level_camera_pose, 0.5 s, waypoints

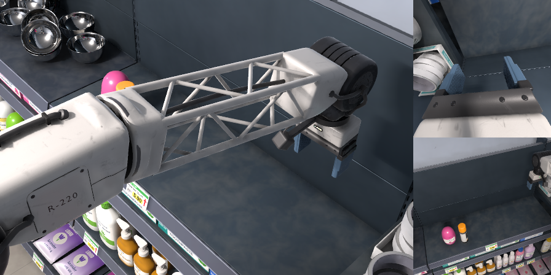R 224 688 717, 4 100 5, -69 -1 72, 76. Camera 956, 1 67 74, 100 -2 0
R556672429504600505431499572076

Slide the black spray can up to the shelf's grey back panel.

R530680443518595525426496567076
